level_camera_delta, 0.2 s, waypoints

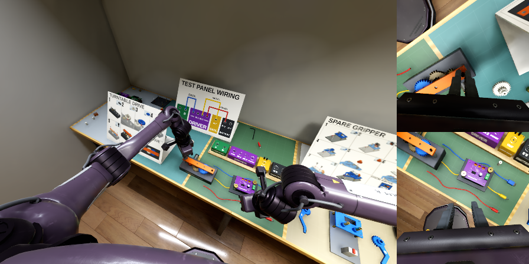R 184 599 201, -4 93 37, 99 0 12, 34. L -70 694 449, 0 100 0, -44 0 90, 7. Base. Camera 782, 0 75 67, 100 0 0

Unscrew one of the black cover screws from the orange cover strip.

R500500500 L500499500499473500493 B500500500
